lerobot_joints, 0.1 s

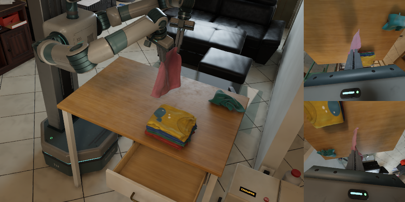R joints 112 27 -81 80 -60 89 -13, 638 -51 1068, 0 42 -91, -95 27 13, 2. L joints 112 42 -88 91 -62 84 -29, 634 158 1021, 8 -41 -91, 99 15 2, 3. Torso joints 511. Base. Camera 1074 -1150 1728, -31 72 -62, 89 45 7
{"right_j1.pos": 111.6, "right_j2.pos": 27.0, "right_j3.pos": -81.5, "right_j4.pos": 79.6, "right_j5.pos": -60.3, "right_j6.pos": 89.5, "right_j7.pos": -13.3, "right_grip.pos": 2, "left_j1.pos": 112.0, "left_j2.pos": 41.6, "left_j3.pos": -87.8, "left_j4.pos": 91.1, "left_j5.pos": -61.9, "left_j6.pos": 83.5, "left_j7.pos": -28.6, "left_grip.pos": 2, "t1.pos": 510.7, "forward.pos": 0.0, "left.pos": 0.0, "turn_left.pos": 0.0}

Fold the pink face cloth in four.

{"right_j1.pos": 109.8, "right_j2.pos": 27.5, "right_j3.pos": -80.2, "right_j4.pos": 80.1, "right_j5.pos": -61.8, "right_j6.pos": 89.7, "right_j7.pos": -22.7, "right_grip.pos": 0, "left_j1.pos": 113.3, "left_j2.pos": 38.0, "left_j3.pos": -87.8, "left_j4.pos": 85.1, "left_j5.pos": -60.9, "left_j6.pos": 89.8, "left_j7.pos": -34.3, "left_grip.pos": 0, "t1.pos": 510.7, "forward.pos": -0.1, "left.pos": 0.0, "turn_left.pos": 0.0}
